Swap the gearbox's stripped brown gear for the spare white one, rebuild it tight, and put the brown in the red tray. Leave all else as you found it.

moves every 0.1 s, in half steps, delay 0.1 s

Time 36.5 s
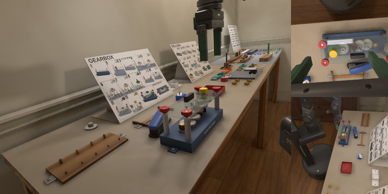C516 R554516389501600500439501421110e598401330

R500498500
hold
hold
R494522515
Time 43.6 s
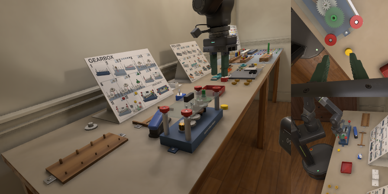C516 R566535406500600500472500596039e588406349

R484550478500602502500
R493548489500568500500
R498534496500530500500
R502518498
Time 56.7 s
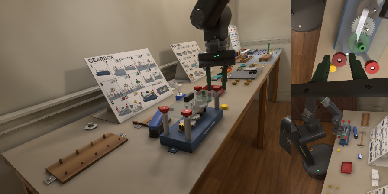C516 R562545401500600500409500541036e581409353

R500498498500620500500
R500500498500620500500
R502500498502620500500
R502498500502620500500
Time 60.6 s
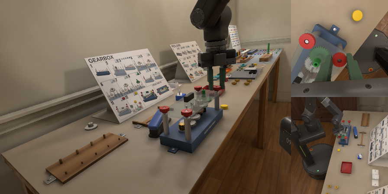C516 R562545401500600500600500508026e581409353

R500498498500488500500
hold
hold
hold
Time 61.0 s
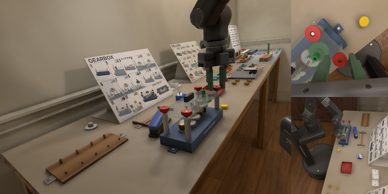C516 R562545401500600500597500524035e581409353

hold
R502500498500550500500
R502500498500600500500
R500498498500618500500
R500498498500618500500
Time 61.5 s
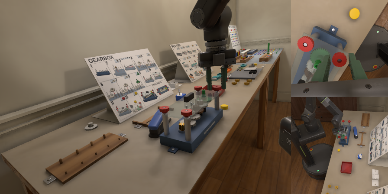C516 R562545401500600500598500478035e581409353

R500498498500620500500
R502500498500620500500
R500500498500620500500
R500500498500620500500
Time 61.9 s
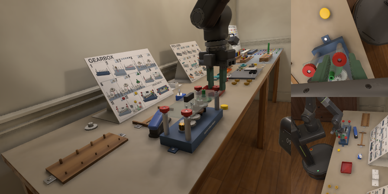C516 R562545401500600500544500410035e581409353

R500498498500620500500
R502498498500620500500
R502498498500620500500
R500500500500620500500
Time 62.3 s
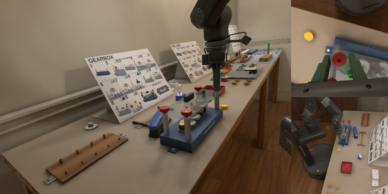C516 R562545401500600500458500409035e581409353

R500500500500620500500
R500500498500620500500
R502498498500620500500
R500498498500620500500
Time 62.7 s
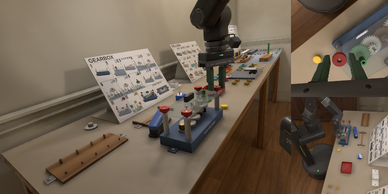C516 R562545401500600500403500476035e581409353

R500498498500620500500
R500500498500620500500
R502500498500620502500
R502500498500618502500
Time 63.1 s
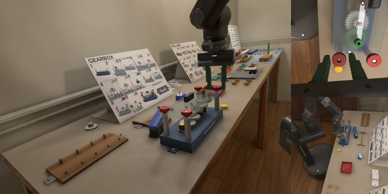C516 R562545401500600500420500560035e581409353

R500498498500618500500
R500498498500620500500
R500498498500620500500
R502500498500612500480
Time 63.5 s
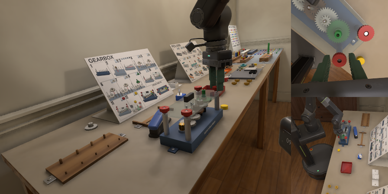C516 R562545401500600500496500600035e581409353

R500500498500576500500
R500500498500536500500
R500498498502512500500
hold
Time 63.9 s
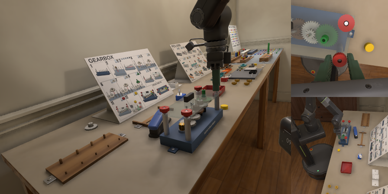C516 R562545401500600500542500591027e581409353

hold
hold
R502498498500500500500
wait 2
R502498498500450500500
R500498498500402500500
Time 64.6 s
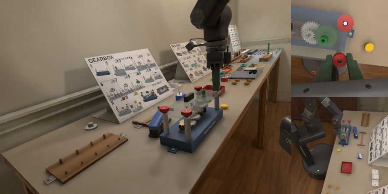C516 R562545401500600500539500592026e581409353

R502498498500382500500
R502498498500380500500
R502498498502380500500
R500498498502380500500
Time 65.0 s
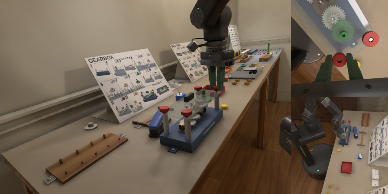C516 R562545401500600500455500589026e581409353

R500498498500380500500
R500498500500380500500
R500498500500380500500
R500498500500380500500
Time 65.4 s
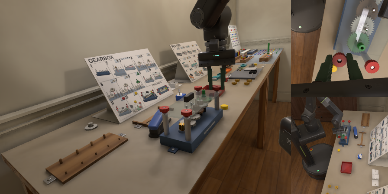C516 R562545401500600500402500521026e581409353

R500498500500380500500
R500498500500380500500
R500498500500380500500
R500498500500380500500
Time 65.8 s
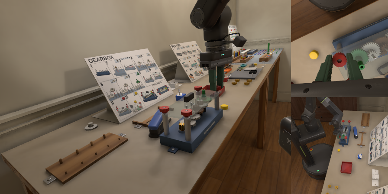C516 R562545401500600500422500437026e581409353

R500498498500380500500
R500498498500380500500
R500498498500380500500
R500498498500380500500
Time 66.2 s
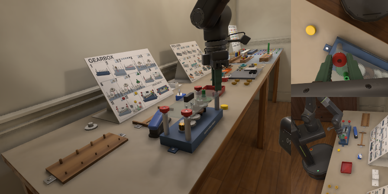C516 R562545401500600500500500400026e581409353

R500498498500380500500
R500498498500380500500
R500498498500380500500
R500498498500380500500
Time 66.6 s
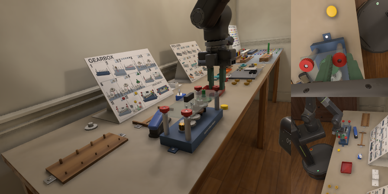C516 R562545401500600500578500437026e581409353

R500498498500380500500
R500498498500388500515
R500498498500424500509
R500498498500464500500
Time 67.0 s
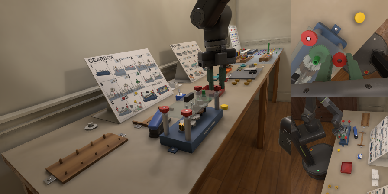C516 R562545401500600500599500515026e581409353

R500498498500488500500
hold
hold
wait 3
R502500498500550500500
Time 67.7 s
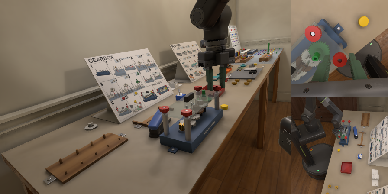C516 R562545401500600500597500524035e581409353

R502500498500598500500
R500498498500618500500
R500498498500620500500
R500498498500620500500
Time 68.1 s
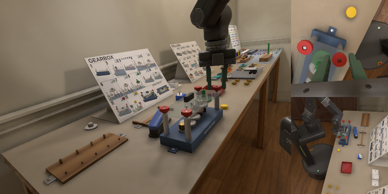C516 R562545401500600500595500467035e581409353

R502500498500620500500
R500500498500620500500
R500500498500620500500
R500498498500620500500
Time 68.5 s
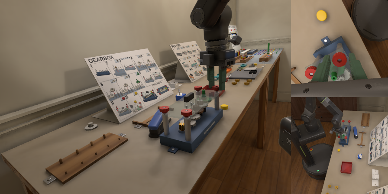C516 R562545401500600500534500406035e581409353

R502498498500620500500
R502498498500620500500
R500500498500620500500
R500500498500618500500
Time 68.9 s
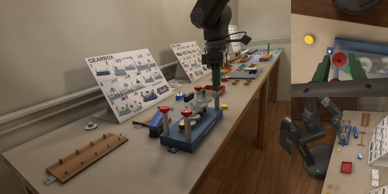C516 R562545401500600500448500415035e581409353

R500500498500618500500
R500498498500620500500
R500498500500620502500
R502498500500620502500
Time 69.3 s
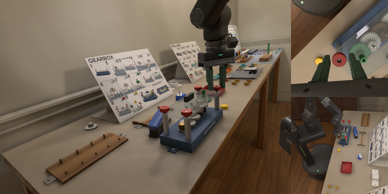C516 R562545401500600500401500486035e581409353

R502500498500620500500
R500500498500620500500
R500500498500620500500
R502498498500620500500
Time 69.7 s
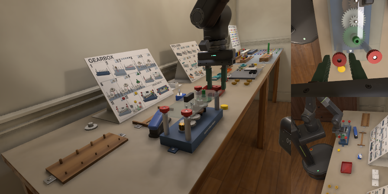C516 R562545401500600500427500568035e581409353

R502498498500620500500
R500498498500620500500
R500500498500612500480
R500500498500576500500
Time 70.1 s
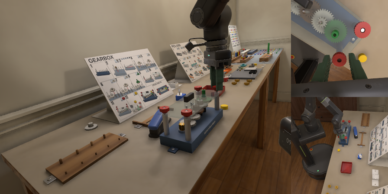C516 R562545401500600500507500600035e581409353

R500500498502536500500
R500498498502512500500
hold
hold
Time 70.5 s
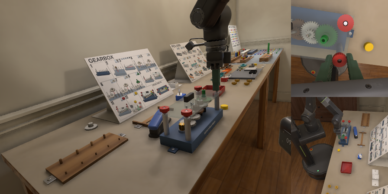C516 R562545401500600500543500590026e581409353

hold
hold
R502498498500450500500
R502498498500400500500
R502498498500382500500
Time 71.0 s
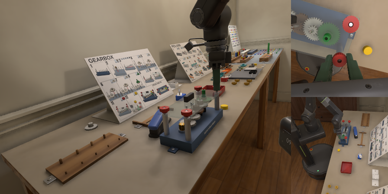C516 R562545401500600500519500598026e581409353

R502498498500380500500
R502498498500380500500
R500498498500380500500
R500498498500380500500
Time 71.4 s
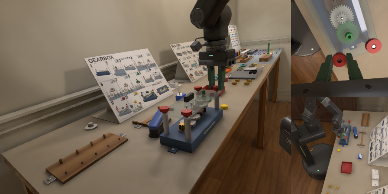C516 R562545401500600500436500577026e581409353

R500498500500378500500
R500498500500378500500
R500498500500380500500
R500498500500380500500
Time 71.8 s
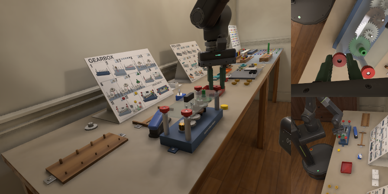C516 R562545401500600500400500498026e581409353

R500498500500380500500
R500498500500380500500
R500498500500380500500
R500498498500380500500
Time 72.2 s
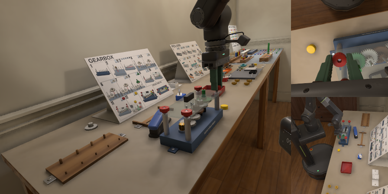C516 R562545401500600500439501421026e581409353

R500498498500380500500
R500498498498378500500
R500498498498378500500
R500498498500380500500
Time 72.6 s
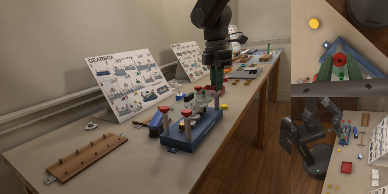C516 R562545401500600500524500403026e581409353

R500498498500380500500
R500496498500380500500
R500494498500380500500
R500494498500380500500
